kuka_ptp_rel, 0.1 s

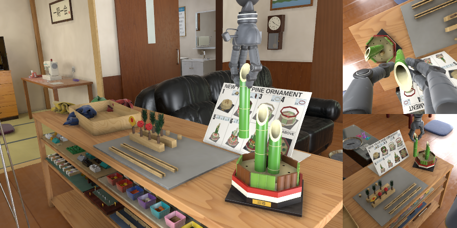R joints 107 51 -127 94 -66 9 69, 786 -460 338, 1 0 -100, 46 89 1, 23, tips 0 -23 176, 15 23 178, -15 22 178. Torso joints 930. Camera -20 -967 476, 66 71 -25, 73 -69 -4

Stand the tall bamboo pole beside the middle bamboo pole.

PTP_REL {A1 -0.19, A2 1.74, A3 0.48, A4 -0.80, A5 -0.76, A6 -0.01, A7 -3.51}
GRIP(8.1)
